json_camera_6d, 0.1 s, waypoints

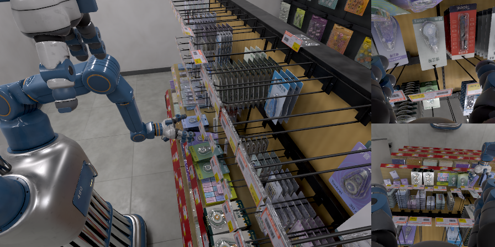R -153 -80 280, 3 73 68, -15 -67 73, 115, tips 0 -72 116, 15 70 117, -15 70 117. L 4 14 898, 96 -10 26, -25 -70 67, 109, tips 0 66 116, 15 -65 117, -15 -65 117. Camera 783, -3 -73 -68
{"right": {"position": [-0.153, -0.080, 0.280], "rotation": [-0.988, 0.129, -0.090, -0.154, -0.671, 0.725], "gripper": 0.115, "thumb": [0.000, -0.072, 0.116], "index": [0.015, 0.070, 0.117], "middle": [-0.015, 0.070, 0.117]}, "left": {"position": [0.004, 0.014, 0.898], "rotation": [-0.119, 0.709, 0.695, -0.255, -0.698, 0.669], "gripper": 0.109, "thumb": [0.000, 0.066, 0.116], "index": [0.015, -0.065, 0.117], "middle": [-0.015, -0.065, 0.117]}}

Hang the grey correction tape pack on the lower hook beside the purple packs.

{"done": true}
